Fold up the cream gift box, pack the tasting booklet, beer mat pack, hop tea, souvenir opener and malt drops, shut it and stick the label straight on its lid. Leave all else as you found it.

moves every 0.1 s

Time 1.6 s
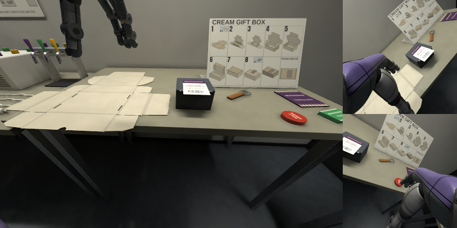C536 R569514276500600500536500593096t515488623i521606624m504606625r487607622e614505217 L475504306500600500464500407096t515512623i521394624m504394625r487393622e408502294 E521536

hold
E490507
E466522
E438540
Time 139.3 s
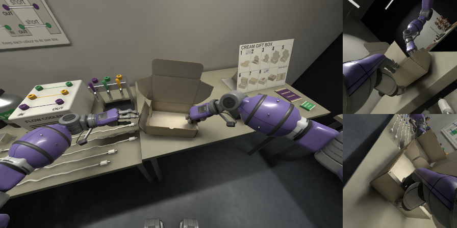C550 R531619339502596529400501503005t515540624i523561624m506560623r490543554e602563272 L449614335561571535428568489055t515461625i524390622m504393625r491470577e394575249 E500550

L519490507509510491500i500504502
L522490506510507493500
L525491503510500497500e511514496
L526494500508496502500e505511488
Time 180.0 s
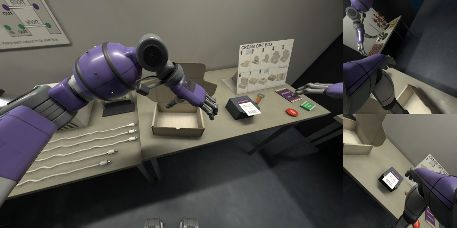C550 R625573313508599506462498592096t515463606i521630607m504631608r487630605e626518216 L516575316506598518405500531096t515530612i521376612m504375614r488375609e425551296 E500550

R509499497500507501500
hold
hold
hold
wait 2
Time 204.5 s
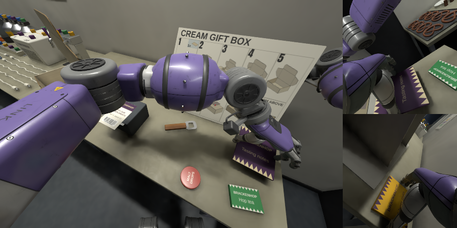C550 R609592358507598521408498539096t515485622i521609623m504609624r488610620e606545273 L562581281510599495410511542096t493510618i521376612m504402625r488375609e463536300 E500550

hold
hold
Rt500501501i500498501m500499501
Rt500506503i500492503m500493502r500494502
Rt500511502i500487502m500487501r500489502
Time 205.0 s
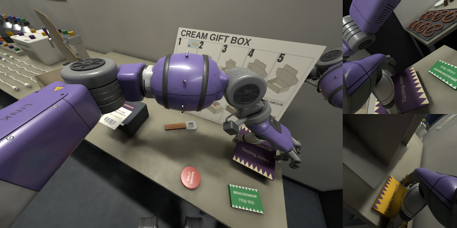C550 R610592358507598521408498539096t515486622i521606624m504607625r488608620e606545274 L562581281510599495410511542096t493510618i521376612m504402625r488375609e463536300 E500550

Rt500512502i500488501m500488500r500490501
Ri500495500m500495500
Rt501505501r500494500
Rt501513502i500496501m500498500r500494500
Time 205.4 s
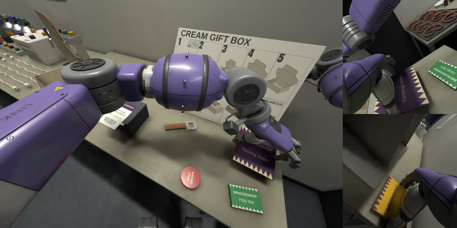C550 R610591359507597521408498539090t514493624i521598625m504598625r488597621e606545274 L562581281510599495410511542096t493510618i521376612m504402625r488375609e463536300 E500550

Rt501520503i500490502m500494501
Rt501524502i500487502m500493500
R500498500m500492500
R500492500
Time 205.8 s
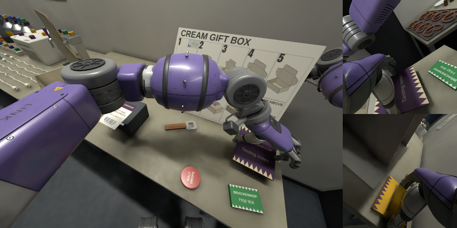C550 R610591358507598521408498539086t514496624i521597626m504598625r488593621e606545274 L562581281510599495410511542096t493510618i521376612m504402625r488375609e463536300 E500550

R504480498
R510469494m500492500
R510474495
hold
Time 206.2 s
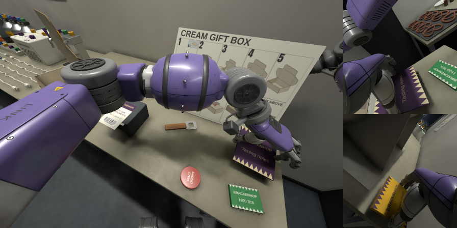C550 R613581357507597521408498539086t514496624i521597626m504598625r488593621e608541273 L562581281510599495410511542096t493510618i521376612m504402625r488375609e463536300 E500550

R500499500 L500500500
R500500500
L499499500500499500500
R508499494500502500500 L485496500500497500500
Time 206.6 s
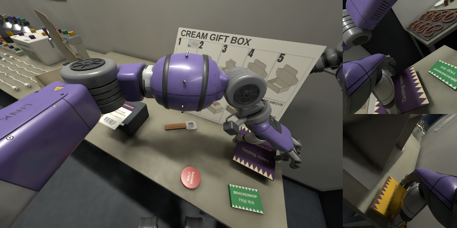C550 R613580357506598521408498539086t514496624i521597626m504598625r488593621e608540273 L562580281510599495410511542096t493510618i521376612m504402625r488375609e463536300 E500550

R519498485500506500500 L465491501500495500500e462488504
R524496479501508501500 L454488502500494500500e451487502
R526496477501508501500 L450489501500494500500e448490498
R525497477500508500500e517495472 L451492501499494500500e448493493
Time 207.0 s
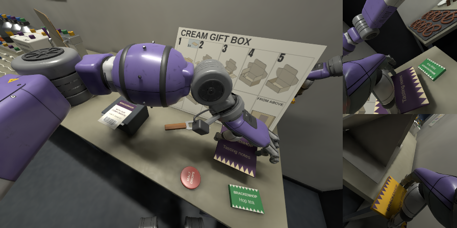C550 R623579349508597521413497548086t514496624i521597626m504598625r488593621e615541263 L544576282511599497407511534096t493510618i521376612m504402625r488375609e443531301 E500550

R523498474499508500500 L450494502499494501500
R517497470500507500500 L450495501500494501500
R510497466500506500500 L450497501500494501500
R502497463500504500500 L449498501499493501500e448497476
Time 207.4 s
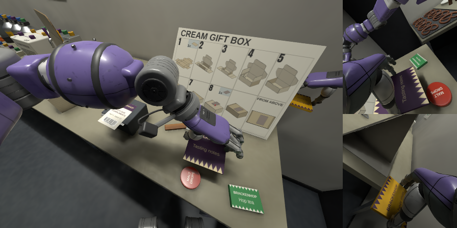C550 R630578336511597520419497558086t514496624i521597626m504598625r488593621e623538247 L522574282511599498404511525096t493510618i521376612m504402625r488375609e420530294 E500550

R493497462 L449498501499493500500e448497470
R486498463 L450498502500494500500e450499465
R482499464 L449498502500494501500e454499461
R480500464 L449499502500494501500e455499456
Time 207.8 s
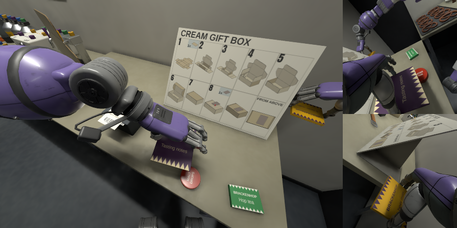C550 R625577320512597520419497559086t514496624i521597626m504598625r488593621e627524227 L500573283512599499402512515096t493510618i521376612m504402625r488375609e398530279 E500550

R480499464 L449498501500493501500
R481499464500499501500 L449498501499493501500
R481499464 L448498502499494501500
R481499465 L449498502500494501500
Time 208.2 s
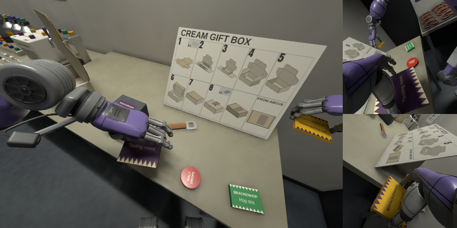C550 R617577304511597520419497559086t514496624i521597626m504598625r488593621e625509213 L478572283512599500401512505096t493510618i521376612m504402625r488375609e382529256 E500550

R480499464499499500500 L449498502500493501500
R480499464 L449498502499493501500
R481499466500499501500 L450498502499494500500
R487500476 L464499501500496500500
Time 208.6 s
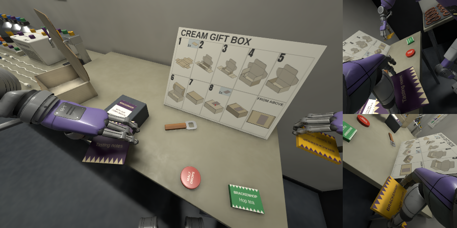C550 R608576288511597520419497558086t514496624i521597626m504598625r488593621e619501200 L456571284512599501401512495096t493510618i521376612m504402625r488375609e375528233 E500550

R495500490 L485499500500498501500
R499501499 L498500501
hold
R500500500
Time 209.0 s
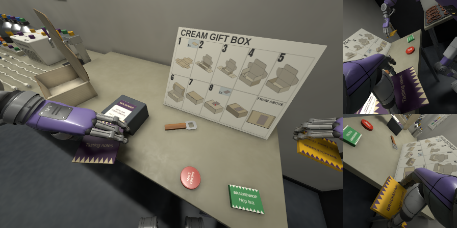C550 R606576286510597520418497558086t515496624i521597626m504598625r488593621e618500198 L452571284511599501401511493096t493510618i521376612m504402625r488375609e375527229 E500550

R501497499e502503498 L500497500e500497501
R501492500e503503495 L500491501e500492500
R500485500e503499495 L500485501e500486500
R500479500e503493495 L500479500e500483499
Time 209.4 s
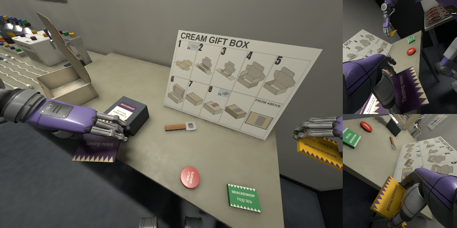C550 R607576286510597520418497558086t514496624i521597626m504598625r488593621e619504197 L452570285511599501401511493096t493510618i521376612m504402625r488375609e375527230 E500550

R500475500e502490495 L500475500e500482499
R500476500e502488496 L500476500e500482499
R500479501e502487497 L500479500501500500500e500483499
R500482500e502488498 L500482500e500485499
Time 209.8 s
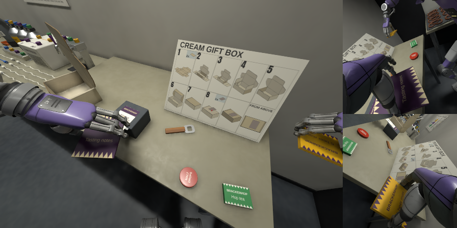C550 R607574288510597520418497558086t515496624i521597626m504598625r488593621e620507197 L452568287511599502401511493096t493510618i521376612m504402625r488375609e375527232 E500550

R500483500t501521501i499487501e502488498 L500483500e500486500
R500483500501500500500e502487498 L500483500e500486501
R500483500e502486498 L500483500e500485500
R500480500e502485499 L500481500e501484500
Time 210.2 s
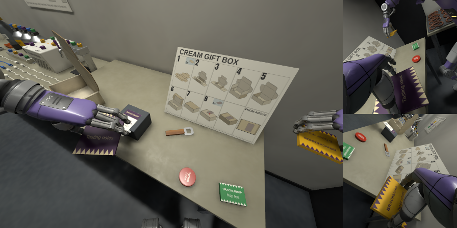C550 R607574290510597521418496557086t515496624i521597625m504598625r488593621e620509198 L452568288511599502401511493096t493510618i521376612m504402625r488375609e375529234 E500550

R500480500e502484499 L500480500e501484500
R500481500e502484500 L500480500e501484500
R500480500e502484500 L500480500e501484500
R500481500e503484500 L500482500e501485500
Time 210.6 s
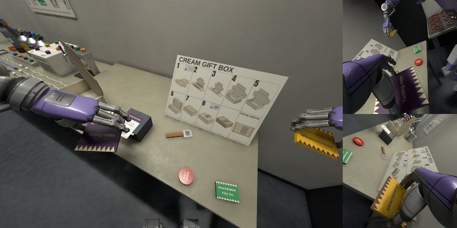C550 R607574292510597521418496558086t515496624i521597625m504598625r488593621e621511200 L452568291511599502401511493096t493510618i521376612m504402625r488375609e375530236 E500550

R500485500e503483501 L500485500e501484500
R500490500499500500500e503485502 L500490500499500500500e501487500
Re502493502 L500497500e501497501
R500500500
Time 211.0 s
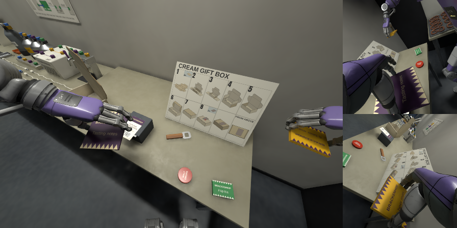C550 R607577295510597520418497557086t515496624i521597625m504598625r488593621e622513203 L452572293511599501401511493096t493510618i521376612m504402625r488375609e376534238 E500550

hold
hold
hold
hold
B500501499
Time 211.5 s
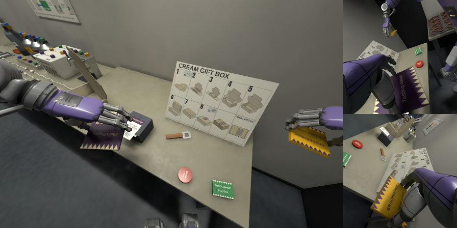C550 R607577295510597520418497557086t515496624i521597625m504598625r488593621e622513203 L452571293511599501401511493096t493510618i521376612m504402625r488375609e376534238 E500550

B500503498
B500505496
B500508495
B499510493
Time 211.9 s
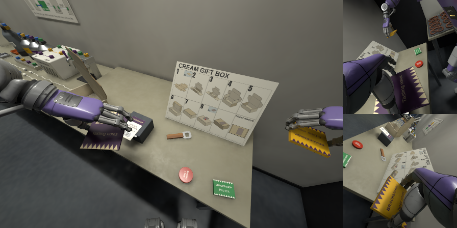C550 R607577295510597520418497557086t515496624i521597625m504598625r488593621e622513203 L452571293511599501401511493096t493510618i521376612m504402625r488375609e375534238 E500550

B499513491
Rt500520501 B499515489
B500517488
B500518487
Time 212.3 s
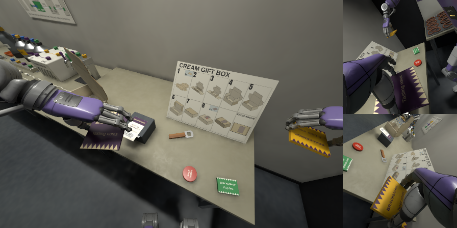C550 R607577295510597520418497557086t515496624i521597625m504598625r488593621e622513203 L452571293511599501401511493096t493510618i521376612m504402625r488375609e376534239 E500550

B499520486
B499522484
B499525482
B499527481
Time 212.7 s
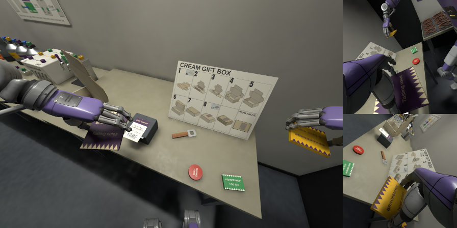C550 R607577295510597520418497557086t514496624i521597625m504598625r488593621e622513203 L452571293511599501401511493096t493510618i521376612m504402625r488375609e375534239 E500550

B499529480
B499530479
B499531478
B499532477
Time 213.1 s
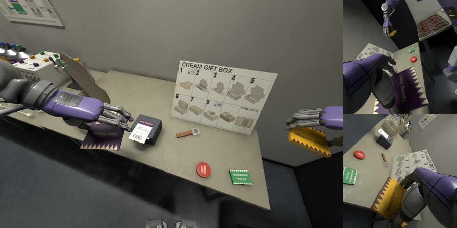C550 R607577295510597520418497557086t514496624i521597625m504598625r488593621e622513203 L452571293511599501401511493096t493510618i521376612m504402625r488375609e376534239 E500550

B499534476
B499535475
B500537474
B500537474
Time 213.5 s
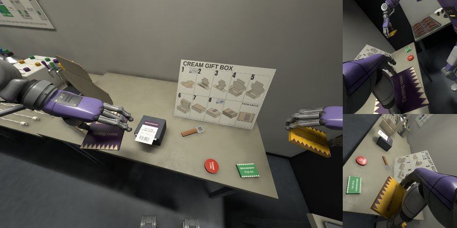C550 R607577295510597520418497557086t514496624i521597625m504598625r488593621e622513203 L452571293511599501401511493096t493510618i521376612m504402625r488375609e376534239 E500550

B499539473
B499539473
B499539472
B499540471
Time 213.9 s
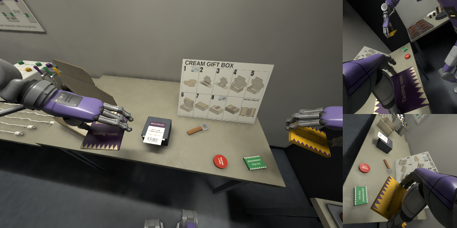C550 R607577295510597520418497557086t514496624i521597625m504598625r488593621e622513203 L452571293511599501401511493096t493510618i521376612m504402625r488375609e376534239 E500550

B499540471
B499539472
B499541472
B499540472
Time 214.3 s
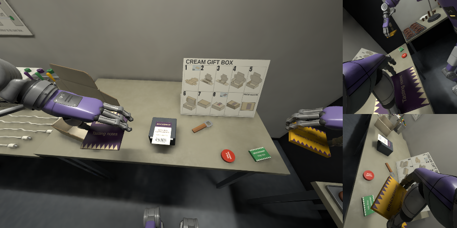C550 R607577295510597520418497557086t514496624i521597625m504598625r488593621e622513203 L452571293511599501401511493096t493510618i521376612m504402625r488375609e375534239 E500550

B499539472
B499538473
B499538473
B499538473
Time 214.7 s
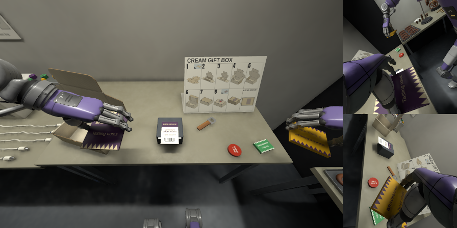C550 R607577295510597520418497557086t514496624i521597625m504598625r488593621e622513203 L452571293511599501401511493096t493510618i521376612m504402625r488375609e375534238 E500550

B499537474
B499537474
B499535475
B499534476
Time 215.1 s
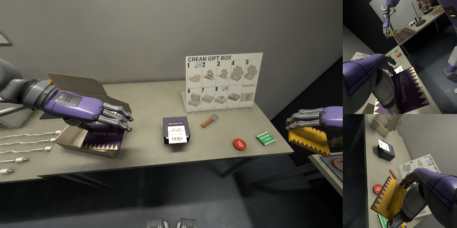C550 R607577295510597520418497557086t514496624i521597625m504598625r488593621e622513203 L452571293511599501401511493096t493510618i521376612m504402625r488375609e376534238 E500550

Rt499520502i500487502 B499532477
B500532477
B500530479
B499529480
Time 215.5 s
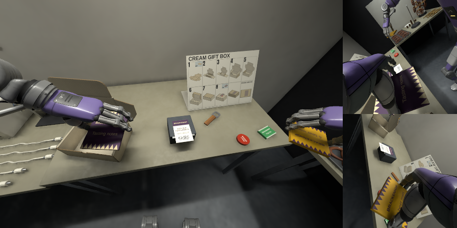C550 R607577295510597520418497557086t513496624i521596626m504598625r488593621e622513203 L452571293511599501401511493096t493510618i521376612m504402625r488375609e376534238 E500550

B499526481
B499525482
B499522484
Rt502520501 B499520486
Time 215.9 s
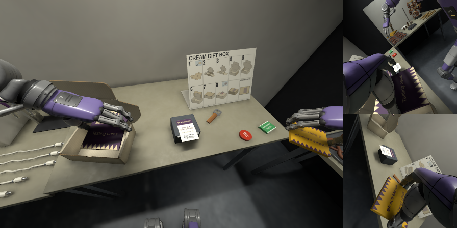C550 R607577295510597520418497557086t513496624i521596626m504598625r488593621e622513203 L452571293511599501401511493096t493510618i521376612m504402625r488375609e376534238 E500550

B499518488
B499516489
B500514490
B500512491
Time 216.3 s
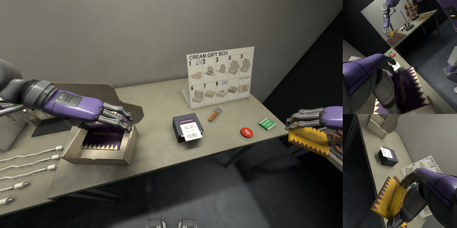C550 R607577295510597520418497557086t514496624i521597626m504598625r488593621e622513203 L452571293511599501401511493096t493510618i521376612m504402625r488375609e376534239 E500550

B500510493
B499508494
B499505496
hold
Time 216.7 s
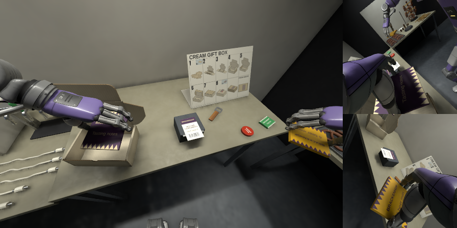C550 R607577295510597520418497557086t514496624i521597626m504598625r488593621e622513203 L452571293511599501401511493096t493510618i521376612m504402625r488375609e376534238 E500550

hold
hold
R480502502498496501500 L484514505
R460504503495493503500 L468528510
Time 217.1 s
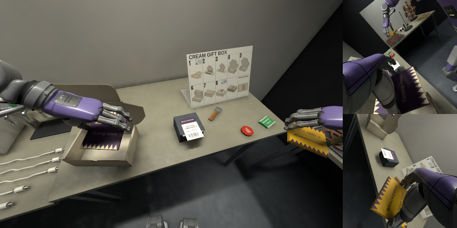C550 R603577295509598519417497556086t514496624i521597626m504598625r488593621e622513204 L449574294511599501401511493096t493510618i521376612m504402625r488375609e375533237 E500550

R452506504495492503500 L463533512500499500500
R451507505495492503500 L464534512
R451508505496493503500 L465536511
R451508505497493503500 L469539510
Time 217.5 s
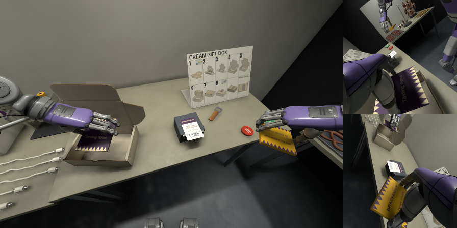C550 R582580297503599512411497546086t514496624i521597626m504598625r488593621e625516214 L434589299511599501401512492096t493510618i521376612m504402625r488375609e375532234 E500550

R450507504498493502500 L476543507
R450508504498493502500 L483546505
R452508503499492502500 L491544503
R451508502499492502500 L497542501
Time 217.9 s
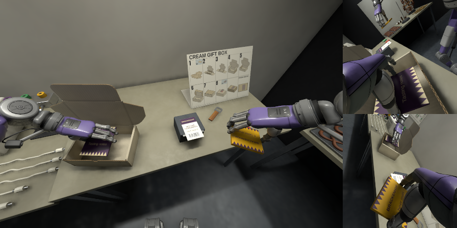C550 R560584298499600510407496536086t514496624i521597626m504598625r488593621e627526229 L426609301511599501401511492096t493510618i521376612m504402625r488375609e376539237 E500550

R452508502500492501500 L500540500
R450508501501492500500 L500538500
R450508500502492500500e487531543 L500527500
R451507499503492500500 L500514500
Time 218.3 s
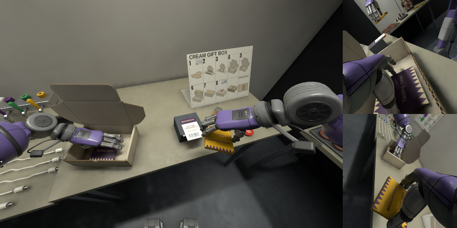C550 R539587299498599510403495525086t514496624i521597626m504598625r488593621e624540247 L426624301511599501401511492096t493510618i521376612m504402625r488375609e378547239 E500550

R450507496503491500500
R451506495504492500500 L500501500
R451505494505492499500
R451505491505492499500
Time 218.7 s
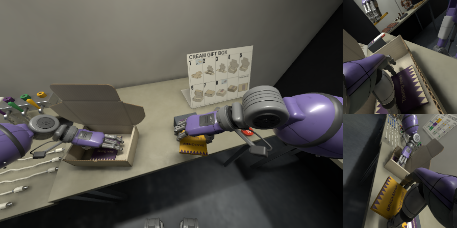C550 R517590297497599515401496512086t514496624i521597626m504598625r488593621e612553266 L426625301511599501401511492096t493510618i521376612m504402625r488375609e378548239 E500550

R453504489506491499500
R457502488506491499500
R475500493504494499500
R492500498
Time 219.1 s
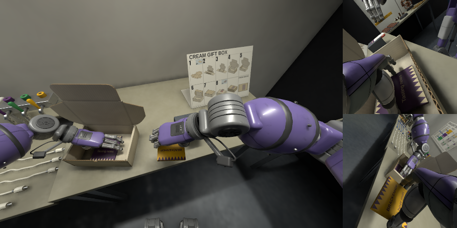C550 R500591293497597523400497500086t514496624i521597626m504598625r488593621e598561278 L426625301511599501401511492096t493510618i521376612m504402625r488375609e378548239 E500550

hold
hold
Lt500490502m500510500
Lt500497501m500503500
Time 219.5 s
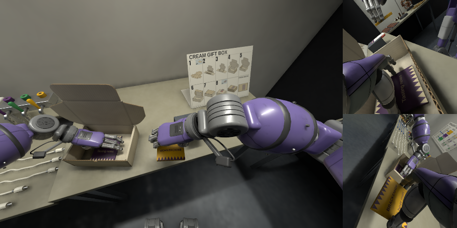C550 R500591293497597523400497499086t514496624i521597626m504598625r488593621e597561278 L426625301511599501401511492096t493510618i521376612m504402625r488375609e378548239 E500550

Lt500501500m500499500
Rt502519502i499487501m500492501 Lt500502500i500498499m500499500r500498499
Lt500502499i500497498m500498500r500497498
Lt502504499i500496497m500495500r500496496
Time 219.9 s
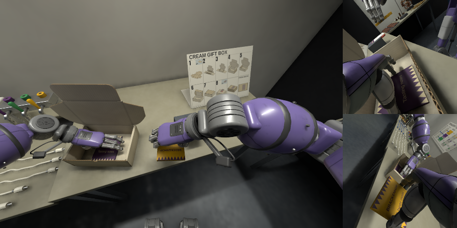C550 R500591293497597523400497499086t515495624i521596626m504597626r488593621e597561278 L426625301511599501401511492096t493512617i521374611m504400625r488373608e378548239 E500550

Lt510507500i500499499m500490499r500498498
Lt515508500i500502501m500486495r500500501
Lt515506500i500504503m500488494r500502503
Lt511504500i500505504r500504503
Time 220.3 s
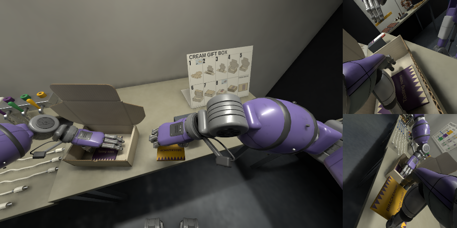C550 R500591293497597523400497499086t515495624i521596626m504597626r488593621e597561278 L426625301511599501401511492096t510521617i521376612m504385620r488373608e378548239 E500550

Rt500521501 Li500505503r500504503
Lt504501500i500505503r500504503
Li500504503r500504503
R498496500e499495503 L500497500i500504503r500505503
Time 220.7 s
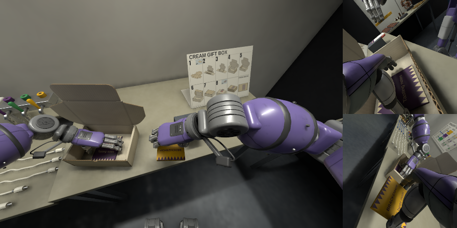C550 R500591293497597523400497500086t515496624i521596626m504597626r488593621e597561278 L426625301511599501401511492096t515522617i521381616m504383619r488378612e378548239 E500550

R490480501t499520502 L500481500r500505503
R479465503 L500463500r500503503
R465469506 L500455500
R453480508 L499456497499500500500
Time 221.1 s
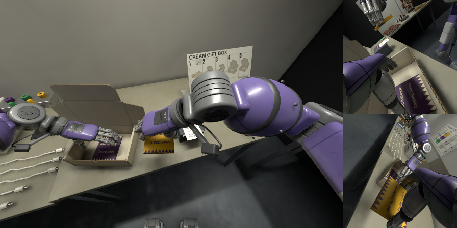C550 R488580295497597523400497499086t514495624i521596626m504597626r488593621e587557288 L426609302511599501401511492096t515522618i521384618m504383619r488382615e376541237 E500550

R448491509 L495472479495501498500
R447498509 L492488461491504497500
R447504508 L490498452490505497500
R446507509 L489501449489505497500
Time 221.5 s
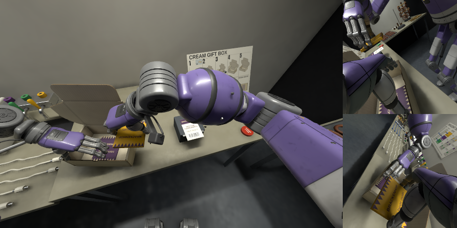C550 R465580299498598522400498500086t514495624i521596626m504597626r488593621e563557298 L422604284513598489401513496096t515522617i521384618m504383619r488382616e375529231 E500550

R447510509e453500506 L488503450488505497500e500479486
R449512509e455500502 L488504451488506498500
R448515509e455500498 L488504450488506498500
R450518508e460490499 L488504451488506499500
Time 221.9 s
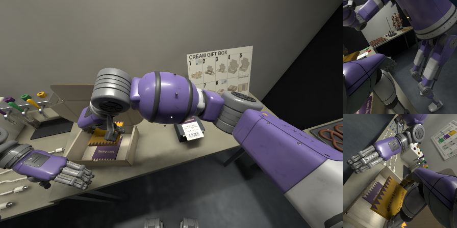C550 R442585302498598522400498499086t514495624i521596626m504597626r488593621e542556299 L417606262515594471401516502096t515522617i521384618m504383619r488382616e375520225 E500550

R452525508e463481500 L487503450488506500500
R457531508e466488497 L487503451488506500500
R468539507e473506491 L487502452488506500500
R478547505e480519487 L487502450487506501500
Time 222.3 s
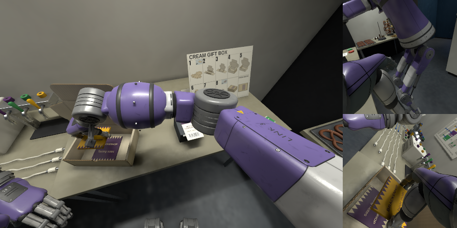C550 R425600305498597522400498500086t514495624i521596626m504597626r488593621e526552297 L412606239511588453402517507096t515522618i521384618m504383619r488382616e376513223 E500550

R490545503e491522488 L486501452488506502500
R498542501e498522490 L486501452488507502500
R501540500e500524489 L485500452487507503500
R501538500500500501500e500527486 L484499452487507503500
